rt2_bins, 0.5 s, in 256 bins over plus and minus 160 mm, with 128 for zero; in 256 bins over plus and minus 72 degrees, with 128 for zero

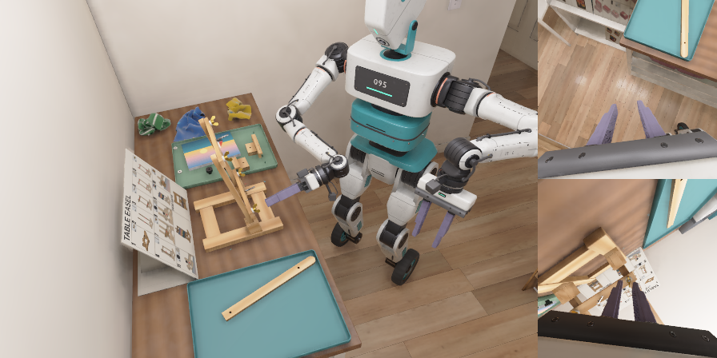R 631 -86 131, 85 -46 -26, 50 57 65, 22. L 499 379 199, 24 -1 -97, -3 -100 0, 46. Base. Camera 1194 553 1042, -48 -54 -69, -69 72 -9

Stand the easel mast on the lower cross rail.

0 105 127 130 133 160 136 211 145 125 111 128 133 133 164 128 128 128
